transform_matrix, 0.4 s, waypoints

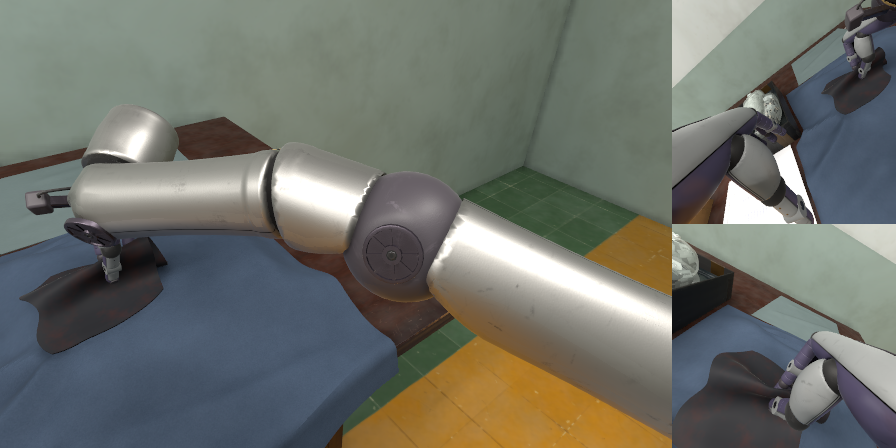R 770 28 92, 5 17 -99, 98 -19 1, 0, tips 16 28 136, 22 42 133, 5 45 134, -12 52 134. L 599 290 183, 0 0 -100, -100 0 0, 106, tips 17 12 136, 28 -115 137, 6 -116 138, -18 -116 134. Camera 202 141 502, 59 -58 -56, -69 -72 3
right matrix: 0.185 0.982 0.047 0.770 0.968 -0.191 0.165 0.028 0.171 0.015 -0.985 0.092; gripper: 0.000; thumb: 0.016 0.028 0.136; index: 0.022 0.042 0.133; middle: 0.005 0.045 0.134; ring: -0.012 0.052 0.134
left matrix: 0.000 -1.000 0.000 0.599 -1.000 0.000 0.000 0.290 0.000 0.000 -1.000 0.183; gripper: 0.106; thumb: 0.017 0.012 0.136; index: 0.028 -0.115 0.137; middle: 0.006 -0.116 0.138; ring: -0.018 -0.116 0.134

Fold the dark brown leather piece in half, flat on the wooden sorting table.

right matrix: 0.289 0.957 0.020 0.747 0.944 -0.288 0.160 -0.006 0.159 -0.027 -0.987 0.160; thumb: 0.019 0.049 0.129; index: 0.021 0.034 0.128; middle: 0.005 0.043 0.132; ring: -0.012 0.053 0.134
